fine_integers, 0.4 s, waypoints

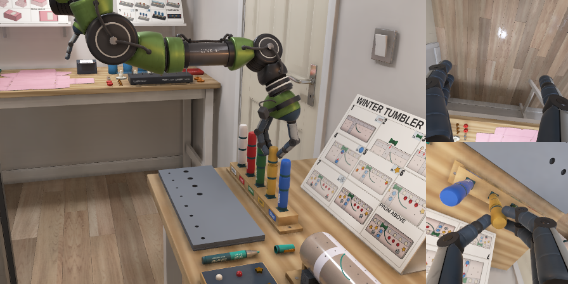R 584 -285 144, -3 11 -99, -53 84 11, 14, tips 0 -16 144, 12 16 146, -12 15 146. L 253 741 238, 0 0 -100, -100 0 0, 126, tips 0 75 145, 12 -74 147, -12 -74 147. Base. Camera 72 -1178 519, 34 88 -33, 93 -36 2
58421,-28528,14422,8645,-30110,-1757,1396,0,-1580,14445,1151,1556,14607,-1152,1498,14606,25332,74103,23810,22196,-22190,1,12610,0,7518,14543,1152,-7408,14653,-1151,-7408,14653,0,0,0

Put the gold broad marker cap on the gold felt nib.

58434,-28638,14039,8633,-30096,-1739,53,0,-380,13945,1152,306,14157,-1152,448,14156,25338,74104,23808,22196,-22189,0,12610,0,7519,14542,1151,-7410,14652,-1151,-7410,14652,19,6,-1
